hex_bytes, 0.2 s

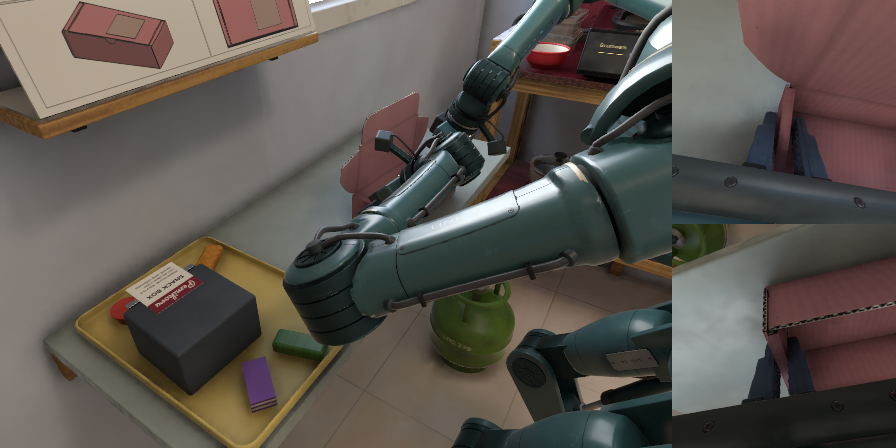R 190 438 806, -29 93 23, -63 0 -78, 9. L 53 437 662, -53 71 47, 66 0 75, 18. Base. Camera 475, -1 58 82, 100 2 0

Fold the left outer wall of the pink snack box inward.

800800800800800800F61800800800800800800C84800800800
